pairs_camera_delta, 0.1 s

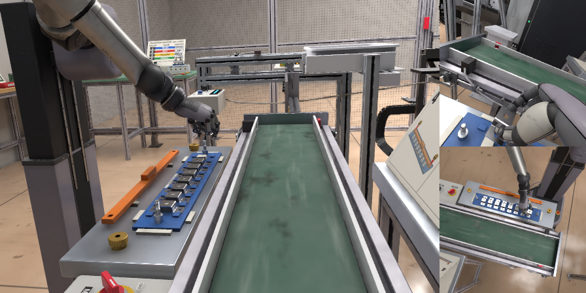R -32 -33 952, 20 72 67, 95 3 -31, 15, tips 13 20 104, 13 58 105, 5 37 55, -8 35 49. Base. Camera 1138, -5 -96 -26

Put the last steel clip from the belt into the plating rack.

position x=-18 y=+25 z=+18 rotation rx=-0.4 ry=-7.9 rz=-2.2 grip=-15 thumb thumb_x=+0 thumb_y=+5 thumb_z=-1 index index_x=+0 index_y=-6 index_z=-1 middle middle_x=+0 middle_y=+1 middle_z=+0 ring ring_x=+0 ring_y=+0 ring_z=+0 | base forward=+0 left=+0 turn_left=+0.0
